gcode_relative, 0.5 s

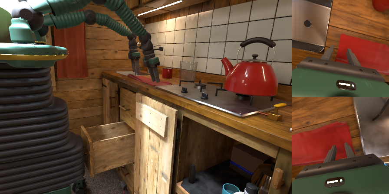R 694 -146 951, 34 3 -94, 9 -100 0, 33. L 702 195 970, 16 1 -99, 9 -100 0, 50. Base. Camera 164 -1095 1117, 43 87 -25, 90 -43 4

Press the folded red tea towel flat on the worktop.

T1 G91 G1 X-4.3 Y-0.9 Z-11.8
